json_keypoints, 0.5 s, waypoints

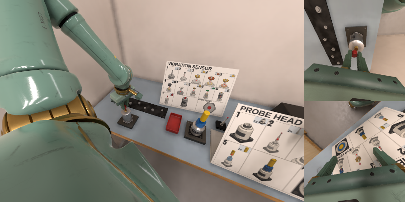R 547 -226 250, 0 0 -100, -5 100 0, 110. L 250 437 136, -3 17 -98, -99 -17 0, 17. Base. Head 48 45. Camera 110 61 546, 47 53 -71, 74 -67 0
{"right": {"points": [547.4, -225.8, 369.9, 550.7, -290.8, 249.9, 543.8, -161.0, 249.8]}, "left": {"points": [254.1, 416.6, 254.0, 232.3, 434.3, 135.9, 268.4, 440.4, 135.8]}, "base": [0.0, 0.0, 0.000], "head": [0.836, 0.784]}

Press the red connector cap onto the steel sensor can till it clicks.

{"right": {"points": [547.5, -226.0, 369.7, 550.9, -291.0, 249.7, 544.0, -161.1, 249.7]}, "left": {"points": [253.1, 410.5, 251.3, 234.8, 428.6, 133.2, 264.0, 433.6, 133.2]}, "base": [0.0, -0.1, 0.000]}
